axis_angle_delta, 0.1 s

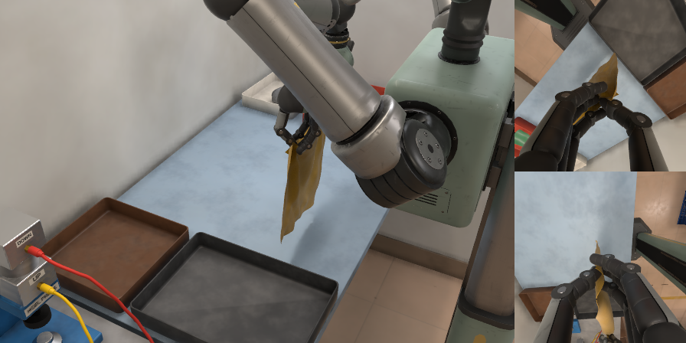R 353 -208 332, -1 0 -100, -100 -1 1, 0, tips 0 -7 145, 23 -5 144, 0 9 149, -23 0 145. L 344 5 328, 0 0 -100, 74 67 0, 0, tips 0 8 144, 23 1 145, 0 -9 148, -23 5 144. Base. Camera -63 920 933, 40 -72 -56, -88 -48 0

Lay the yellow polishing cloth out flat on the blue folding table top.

right position: -0.1 -0.2 -0.2; thumb: 0.0 1.4 -0.7; index: 0.0 0.0 0.0; middle: 0.0 -1.4 -0.6; ring: 0.0 -0.2 -0.1
left position: 0.0 -0.1 -0.3; thumb: 0.0 -0.9 -0.4; index: 0.0 0.1 0.0; middle: 0.0 1.0 -0.4; ring: 0.0 0.0 0.0
base: 0.0 0.0 0.0
